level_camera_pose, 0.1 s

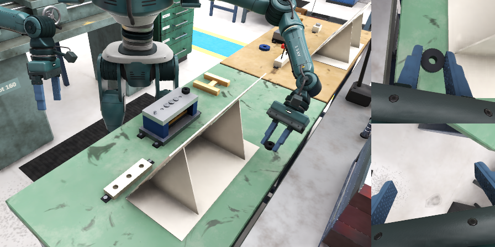R -383 498 696, 2 94 -35, 4 -35 -94, 104. L 278 566 611, -50 71 -50, -70 1 71, 29. Base. Camera 644, 3 63 78, 100 -5 0
R404625424502594465504465406104 L569642403450571450430501571029 B500500500

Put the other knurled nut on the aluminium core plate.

L570642404450571450430501571015
